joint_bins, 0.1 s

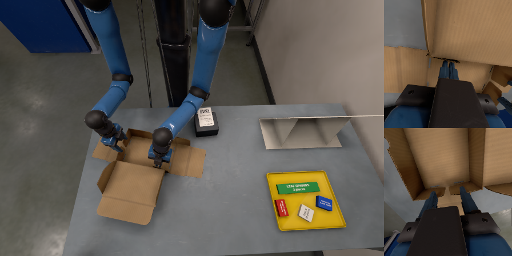R joints -9 4 111 6 -114 -79, 442 -135 89, 1 10 -99, 100 1 1, 57. L joints -17 7 104 5 -96 20, 496 66 70, 21 -15 -97, 1 -99 16, 4. Torso joints 702. Base. Camera 698 253 894, -45 -8 -89, -19 98 2

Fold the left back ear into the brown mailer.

128 128 128 128 128 128 160 128 128 128 128 128 128 19 128 128 128 128
